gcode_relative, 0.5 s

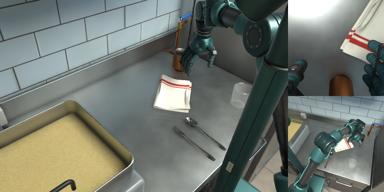R 346 579 99, 3 -1 -100, -91 42 -3, 99, tips 0 -59 145, 35 58 147, 12 59 147, -12 58 147, -35 58 147. Camera -486 67 697, 54 55 -64, 73 -68 4

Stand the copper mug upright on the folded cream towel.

G91 G1 X29.0 Y84.8 Z24.0 A7.3 B-2.6 C0.2 S101.8
